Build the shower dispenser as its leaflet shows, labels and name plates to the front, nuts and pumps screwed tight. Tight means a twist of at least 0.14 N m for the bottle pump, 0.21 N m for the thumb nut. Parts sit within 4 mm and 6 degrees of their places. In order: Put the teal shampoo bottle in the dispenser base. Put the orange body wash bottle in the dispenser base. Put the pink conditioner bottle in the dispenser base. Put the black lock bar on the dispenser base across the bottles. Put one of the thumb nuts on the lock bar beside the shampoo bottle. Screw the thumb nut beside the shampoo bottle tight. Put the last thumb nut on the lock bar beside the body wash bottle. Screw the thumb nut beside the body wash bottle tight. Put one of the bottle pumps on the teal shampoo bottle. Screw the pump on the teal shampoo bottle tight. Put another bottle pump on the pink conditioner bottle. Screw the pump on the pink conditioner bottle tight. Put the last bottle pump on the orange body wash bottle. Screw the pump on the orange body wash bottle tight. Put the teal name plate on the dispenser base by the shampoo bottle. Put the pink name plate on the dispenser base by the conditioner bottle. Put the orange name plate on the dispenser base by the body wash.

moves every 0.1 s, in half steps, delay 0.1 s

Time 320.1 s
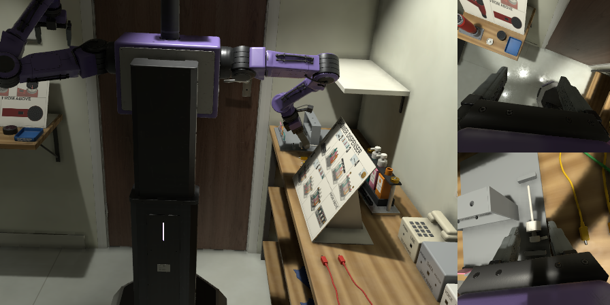C524 R594692722557580516506516401054e590594651 L341594691485590541597507522094e331599608

R478504507475504477500
R484504506482504483500
R489502503488502489500
hold
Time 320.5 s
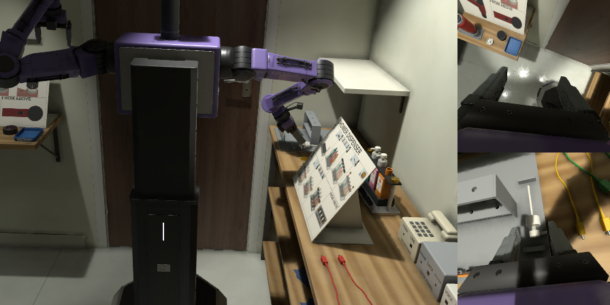C524 R590692723567574504505502400054e588602661 L341594691485590541597507522094e331599608

hold
hold
hold
hold
R508510502499500494503
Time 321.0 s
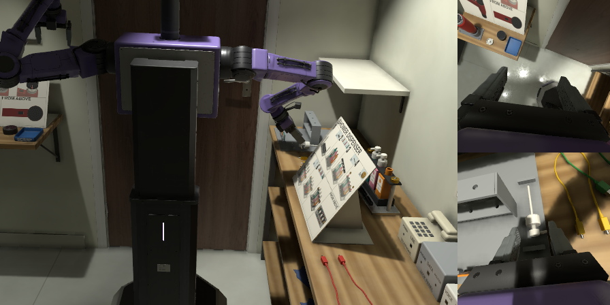C524 R590692723568573503505500400054e587604662 L341594691485590541597507522094e331599608

R514518501500500490500
R524526502501500488500
R529530501500500492495e495522505
R527526500e498514501
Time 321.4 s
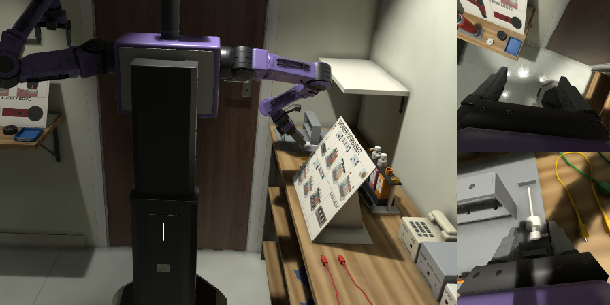C524 R592695723572569503504500400057e587605664 L341594691485590541597507522094e331599608

R521520499500500498500e498512500
R516514500
R514512501
R510510500
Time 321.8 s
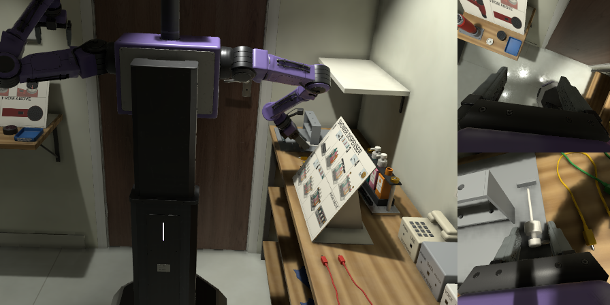C524 R596698723573568503504500400052e586608664 L341594691485590541597507522094e331599608

hold
hold
R500500500
R500500500500500500460
R500500500500500500460
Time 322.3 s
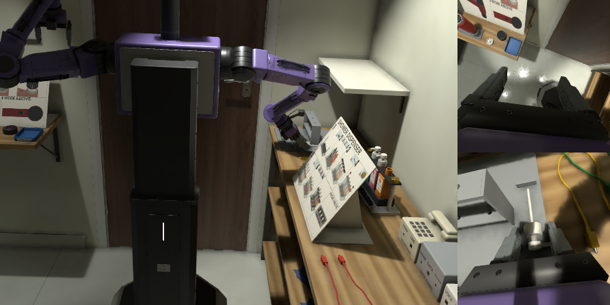C524 R597699723573568503504500400052e586608664 L341594691485590541597507522094e331599608

R500500500500500500460
hold
R500498500
R500492500
R500486500
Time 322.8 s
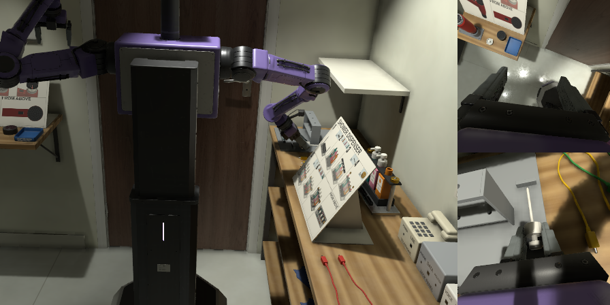C524 R597699723573568503504500400031e586608664 L341594691485590541597507522094e331599608

R500476500
R500470500
R500464500
R500466500
